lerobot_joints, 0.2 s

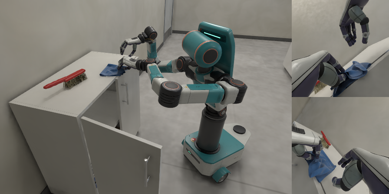R joints 34 62 56 134 69 -103 22, 452 -452 886, 46 -7 -89, 87 -15 46, 40, tips 15 19 122, 21 74 123, 4 74 123, -12 75 119, -27 77 107. L joints 120 -8 -88 100 13 -57 86, 521 -369 836, 46 -57 -68, -42 53 -73, 0, tips 15 -38 123, 21 -54 121, 5 -51 120, -13 -48 119, -28 -55 107. Torso joints 57. Camera 910 729 1350, -39 -75 -54, -89 46 0
{"right_j1.pos": 33.5, "right_j2.pos": 61.5, "right_j3.pos": 56.0, "right_j4.pos": 133.6, "right_j5.pos": 68.6, "right_j6.pos": -102.6, "right_j7.pos": 21.9, "right_grip.pos": 43, "right_thumb_x.pos": 15.0, "right_thumb_y.pos": 19.4, "right_thumb_z.pos": 122.4, "right_index_x.pos": 20.6, "right_index_y.pos": 74.2, "right_index_z.pos": 123.2, "right_middle_x.pos": 3.9, "right_middle_y.pos": 74.1, "right_middle_z.pos": 122.9, "right_ring_x.pos": -12.4, "right_ring_y.pos": 74.8, "right_ring_z.pos": 119.3, "right_little_x.pos": -27.4, "right_little_y.pos": 77.0, "right_little_z.pos": 107.3, "left_j1.pos": 119.7, "left_j2.pos": -8.3, "left_j3.pos": -87.7, "left_j4.pos": 100.0, "left_j5.pos": 13.2, "left_j6.pos": -57.3, "left_j7.pos": 85.8, "left_grip.pos": 0, "left_thumb_x.pos": 15.1, "left_thumb_y.pos": -37.8, "left_thumb_z.pos": 122.7, "left_index_x.pos": 21.3, "left_index_y.pos": -53.9, "left_index_z.pos": 120.8, "left_middle_x.pos": 4.7, "left_middle_y.pos": -50.9, "left_middle_z.pos": 119.9, "left_ring_x.pos": -12.6, "left_ring_y.pos": -48.0, "left_ring_z.pos": 119.4, "left_little_x.pos": -28.0, "left_little_y.pos": -54.8, "left_little_z.pos": 106.7, "t1.pos": 57.4}

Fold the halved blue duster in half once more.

{"right_j1.pos": 34.3, "right_j2.pos": 54.3, "right_j3.pos": 60.4, "right_j4.pos": 134.5, "right_j5.pos": 72.9, "right_j6.pos": -100.0, "right_j7.pos": 13.1, "right_grip.pos": 36, "right_thumb_x.pos": 15.0, "right_thumb_y.pos": 23.8, "right_thumb_z.pos": 121.9, "right_index_x.pos": 20.6, "right_index_y.pos": 70.5, "right_index_z.pos": 123.3, "right_middle_x.pos": 3.9, "right_middle_y.pos": 72.6, "right_middle_z.pos": 122.9, "right_ring_x.pos": -12.4, "right_ring_y.pos": 72.3, "right_ring_z.pos": 119.3, "right_little_x.pos": -27.5, "right_little_y.pos": 74.0, "right_little_z.pos": 107.3, "left_j1.pos": 119.9, "left_j2.pos": -7.1, "left_j3.pos": -86.6, "left_j4.pos": 101.0, "left_j5.pos": 13.1, "left_j6.pos": -56.5, "left_j7.pos": 85.3, "left_grip.pos": 0, "left_thumb_x.pos": 15.4, "left_thumb_y.pos": -39.6, "left_thumb_z.pos": 121.6, "left_index_x.pos": 21.2, "left_index_y.pos": -53.2, "left_index_z.pos": 120.1, "left_middle_x.pos": 4.8, "left_middle_y.pos": -50.1, "left_middle_z.pos": 120.0, "left_ring_x.pos": -12.6, "left_ring_y.pos": -48.7, "left_ring_z.pos": 119.4, "left_little_x.pos": -27.5, "left_little_y.pos": -54.1, "left_little_z.pos": 106.9, "t1.pos": 57.4}
